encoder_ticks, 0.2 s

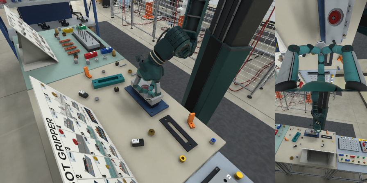R joints -54 0 125 -34 -99 -132, 307 216 117, 0 2 -100, -99 12 1, 5, tips 0 -11 135, 9 5 136, -9 5 136. Torso joints 737. Base. Camera 433 659 551, -13 -72 -68, -99 14 4
1431,2043,3465,1664,918,550,5,0,-11,135,9,5,136,-9,5,136,737,0,0,2048

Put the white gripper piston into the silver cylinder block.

1491,1998,3546,1649,873,538,0,0,-6,131,0,0,128,0,1,129,737,0,0,2048
